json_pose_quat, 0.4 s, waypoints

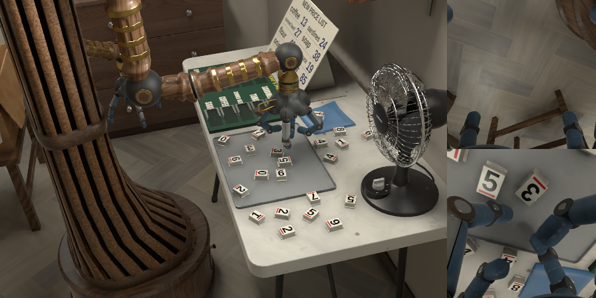R 481 -382 795, 0 0 -100, 64 77 0, 38, tips 0 -28 177, 34 0 132, 0 29 179, -34 0 132. L 198 419 567, 0 0 -100, 0 -100 0, 195, tips 0 110 179, 110 0 179, 0 -110 179, -110 0 179. Base. Camera -242 -1572 1774, 31 75 -58, 90 -44 -8
{"right": {"position": [0.481, -0.382, 0.795], "rotation": [0.002, 0.339, 0.941, 0.000], "gripper": 0.038, "thumb": [0.000, -0.028, 0.177], "index": [0.034, 0.000, 0.132], "middle": [0.000, 0.029, 0.179], "ring": [-0.034, 0.000, 0.132]}, "left": {"position": [0.198, 0.419, 0.567], "rotation": [0.001, -1.000, 0.000, 0.001], "gripper": 0.195, "thumb": [0.000, 0.110, 0.179], "index": [0.110, 0.000, 0.179], "middle": [0.000, -0.110, 0.179], "ring": [-0.110, 0.000, 0.179]}, "base": [0.000, 0.000, 0.000]}

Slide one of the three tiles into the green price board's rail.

{"right": {"position": [0.439, -0.373, 0.787], "rotation": [0.002, 0.324, 0.946, 0.000], "middle": [0.000, 0.029, 0.178]}}
